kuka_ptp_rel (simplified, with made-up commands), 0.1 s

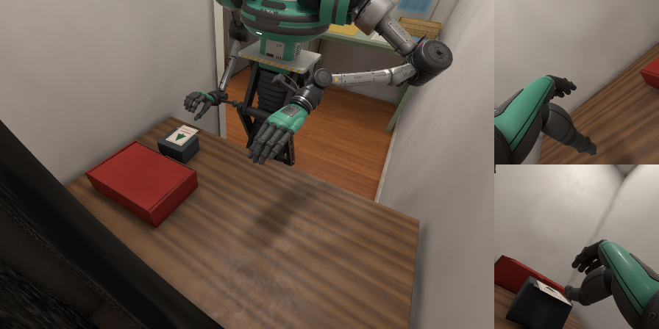R joints -43 12 -6 94 10 57 -4, 281 -209 126, 94 8 -34, 34 3 94, 34, tips 15 22 125, 21 72 125, 4 72 125, -12 72 122, -28 72 109. L joints 11 66 -32 126 9 -44 60, 481 222 276, 43 -6 -90, -89 14 -43, 96, tips 15 12 123, 21 -106 124, 4 -106 126, -13 -107 122, -28 -104 102. Torso joints 430. Base. Camera 912 417 694, -62 -36 -70, -53 85 4

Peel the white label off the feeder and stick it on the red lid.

R: PTP_REL {A1 1.56, A2 -0.15, A3 -0.44, A4 -2.61, A5 -0.04, A6 1.79, A7 0.15}
R: GRIP(28.7)
R: SET_thumb({thumb_x 0.1, thumb_y 3.3, thumb_z -1.0})
R: SET_index({index_x 0.0, index_y -1.0, index_z -0.5})
